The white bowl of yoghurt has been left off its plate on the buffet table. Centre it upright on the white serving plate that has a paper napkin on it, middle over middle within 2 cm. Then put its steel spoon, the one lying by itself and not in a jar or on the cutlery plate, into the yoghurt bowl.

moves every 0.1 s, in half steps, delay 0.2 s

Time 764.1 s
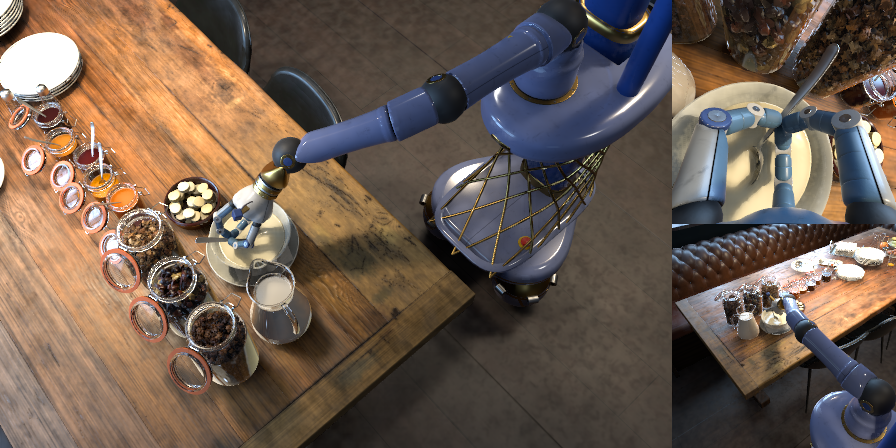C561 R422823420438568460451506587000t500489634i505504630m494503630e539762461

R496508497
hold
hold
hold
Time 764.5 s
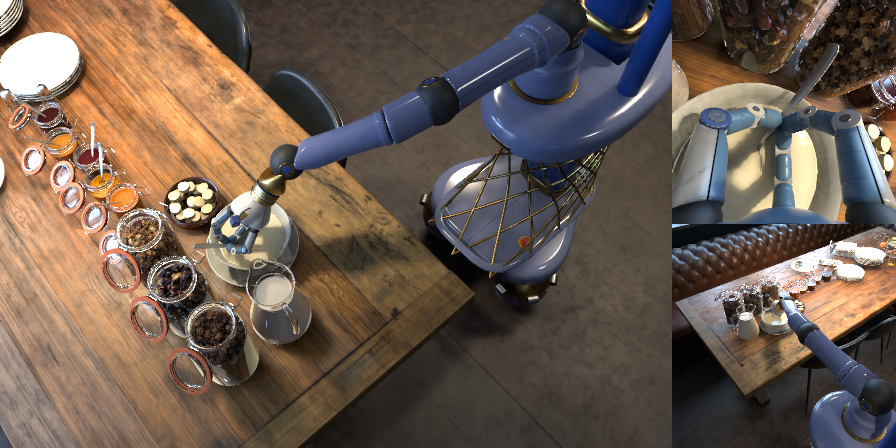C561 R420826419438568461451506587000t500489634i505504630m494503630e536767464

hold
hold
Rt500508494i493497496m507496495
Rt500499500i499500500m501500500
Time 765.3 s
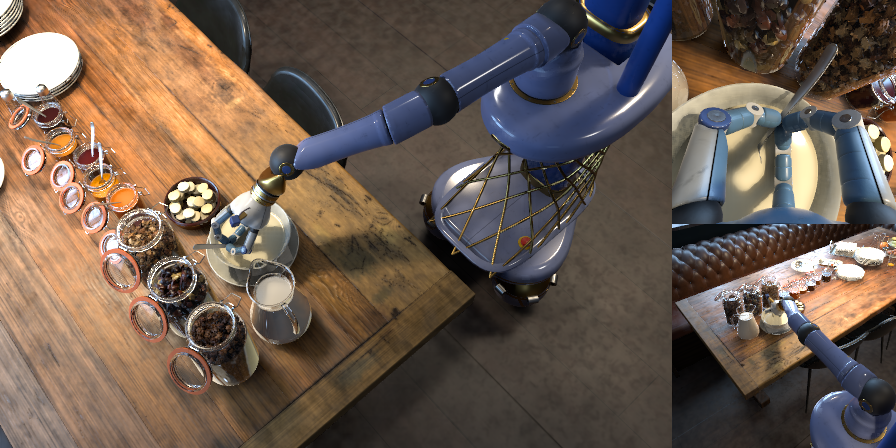C561 R420826419438568460451506587003t500487634i506504631m493503631e536767464

Rt500494499i507504500m494504500
Rt500496500i507504502m494504502
Ri506503502m495504502
Ri504501502m497503502
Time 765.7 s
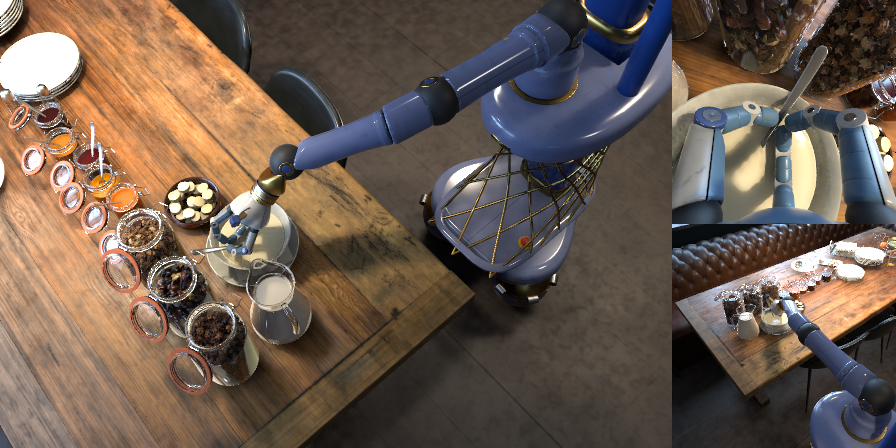C561 R420826419438568460451506587009t500484633i509506630m490505630e536767464

R502492500t500499499i503501501m497502501
R506480503
R509468506t500498499i503501500m497501500e514470480
R511460508i502501500m498501500e520466477
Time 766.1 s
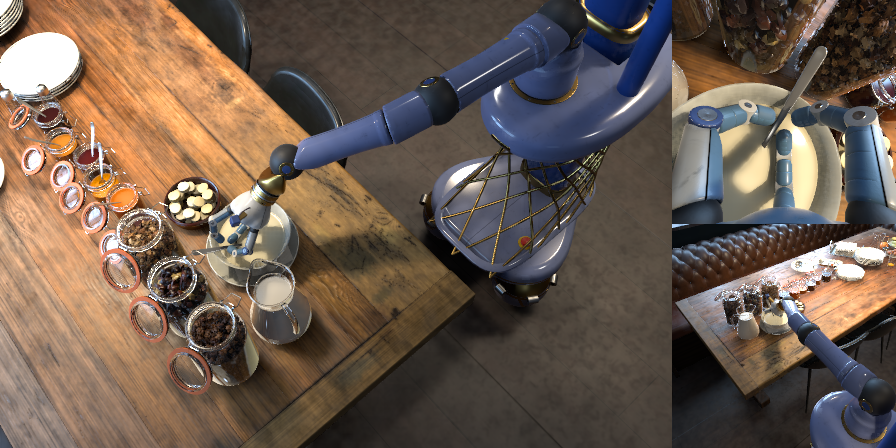C561 R421825419438568460451506587020t500481633i515509633m485509632e537765463

R518446511t500497500i503502500m497502500
R529434520
R541428522505500495500t500495500i504503500m496503500
R547432523513502484500t500491500i508505500m492505500
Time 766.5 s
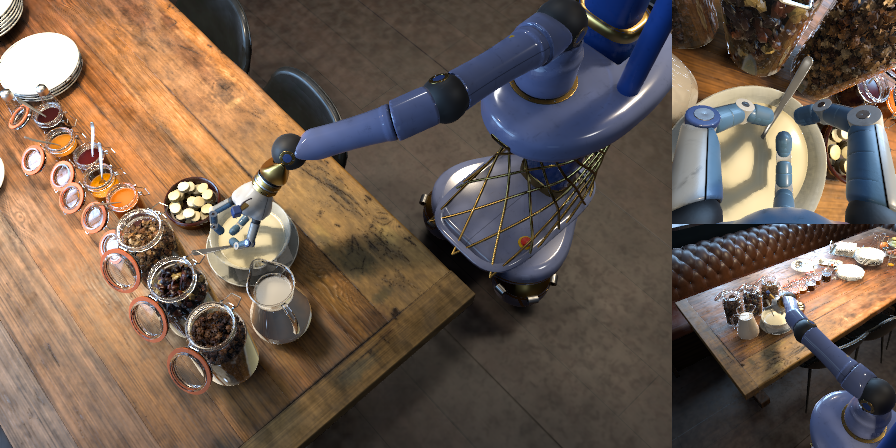C561 R424815421438567460451506587026t500479632i518510633m482510632e543754458

R554436528521502475500t500496500i504502500m496502500
R563432534523504472500t500493501i507504501m493504501
R567432535523504472500t500498500i502501500m498501500e530460491
R563438532521502475500t500494503i507504504m493504504e524470492
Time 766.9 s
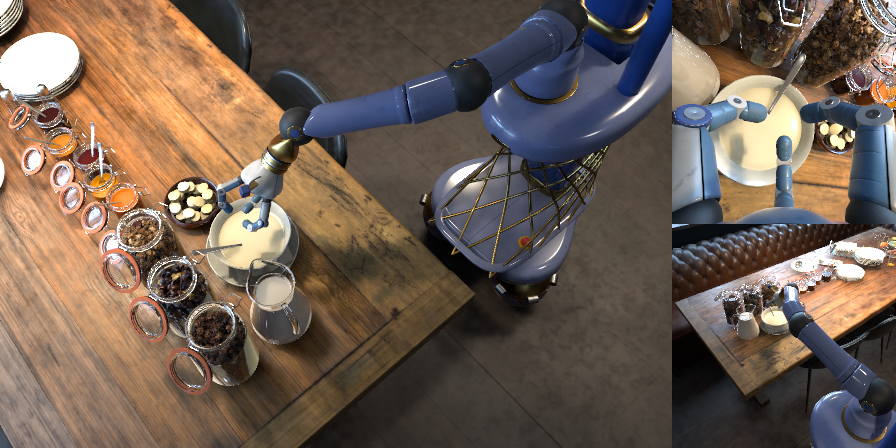C561 R435802426446577467451504587040t500472632i524514633m476514632e550741454

R550452525518502479500t500496504m495503505e514474501
R535464519513502484500t500492509i510505511m491505511e506482503
R520478512508502489500t500488511i512507511m488507511
R509492506t500485509i514508509m486508508
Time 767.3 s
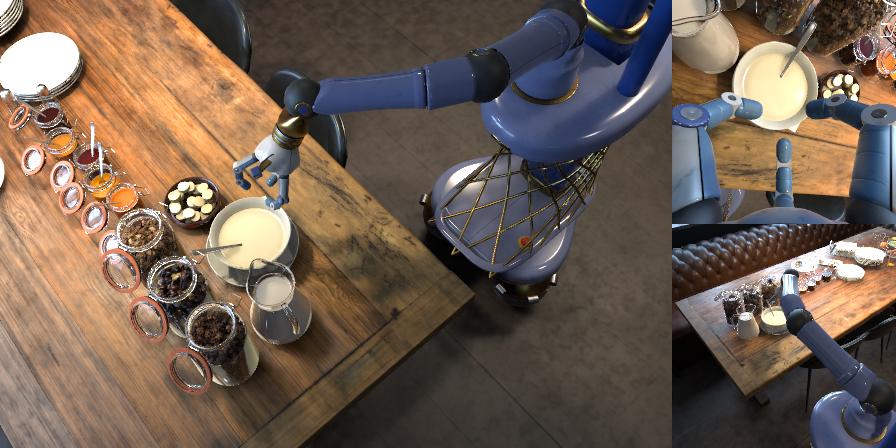C561 R446791432458588477453500588052t500467635i529517636m470517636e554736453

Rt500482505i514508504m485509504
Rt500481502i515509501m485509501
Rt500480500i516509500m484509500
Rt500481499i516510499m484509499
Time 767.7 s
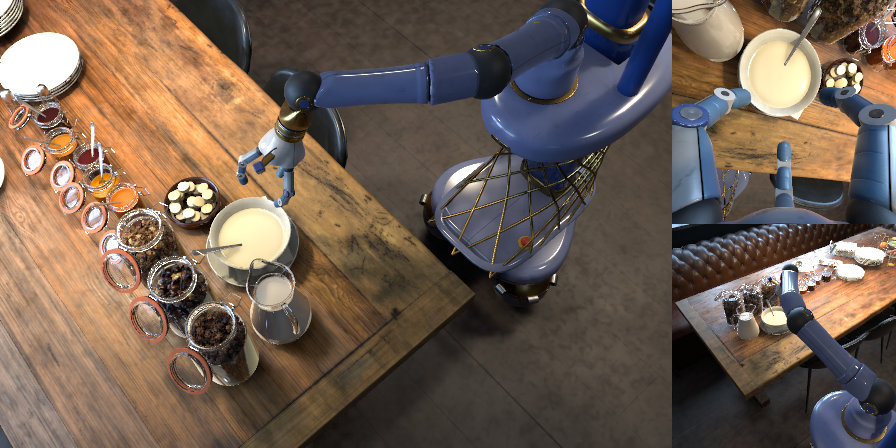C561 R449789433462590480454500589091t500447647i547527647m453527647e555735454

Rt500482499i516509499m484509499
Rt500489500i512507499m488507499
Rt500494501m493504500
Rt500495500
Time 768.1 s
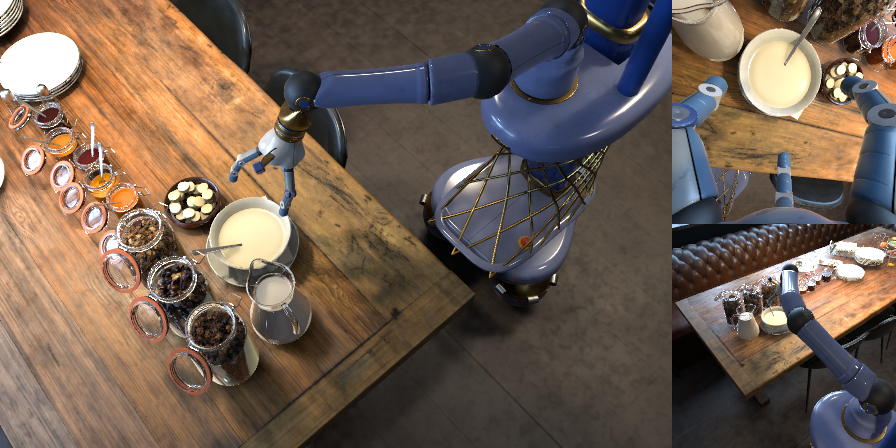C561 R449789433462590480453499589138t500423646i566539647m433538646e555735454

Rt500498500
hold
hold
hold
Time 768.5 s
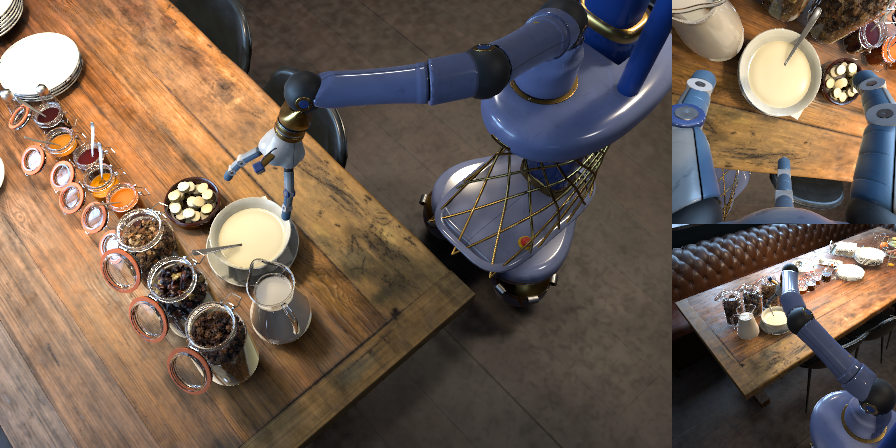C561 R449789433462590480453499589142t500418647i571541646m429541647e555735454

hold
hold
hold
hold
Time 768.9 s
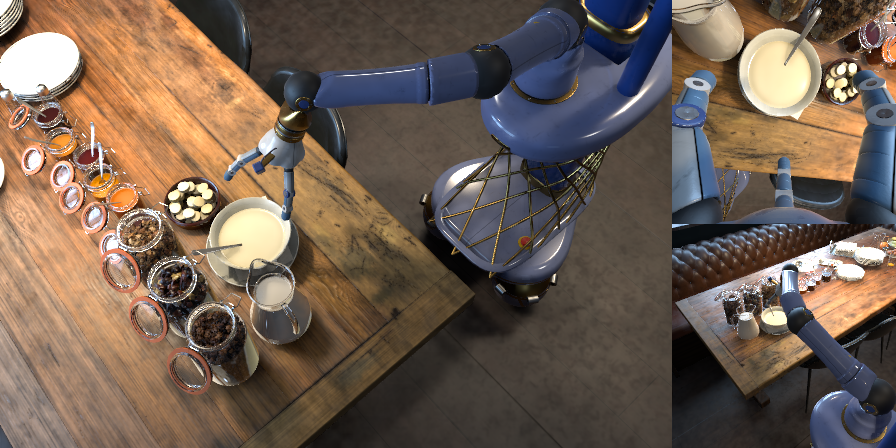C561 R449789433462590480453499589142t500418647i571541646m429541647e555735454

hold
hold
hold
hold
